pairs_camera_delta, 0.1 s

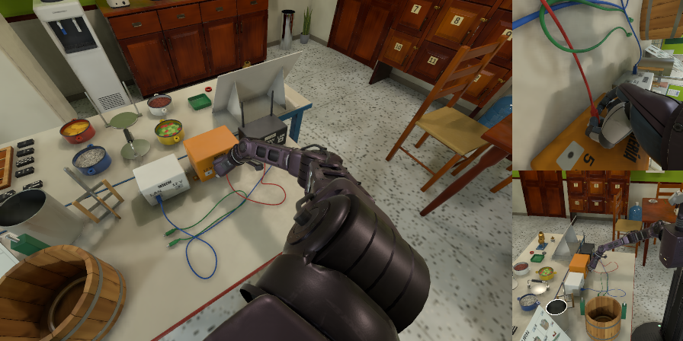R -128 -7 844, -26 -3 97, -75 63 -18, 2, tips 18 28 90, 16 48 92, 6 38 53, -9 36 47, -18 35 43. Base. Head -52 51. Camera 687, 0 -63 -78

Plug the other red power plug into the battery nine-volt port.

position x=-1 y=-3 z=+2 rotation rx=+0.2 ry=+0.2 rz=+0.2 grip=-2 thumb thumb_x=-1 thumb_y=+10 thumb_z=-5 index index_x=+1 index_y=-10 index_z=-5 middle middle_x=+0 middle_y=+0 middle_z=+0 ring ring_x=+0 ring_y=+0 ring_z=+0 little little_x=+0 little_y=+0 little_z=+0 | base forward=+0 left=+0 turn_left=+0.0 | head pan=+0.1 tilt=+0.0
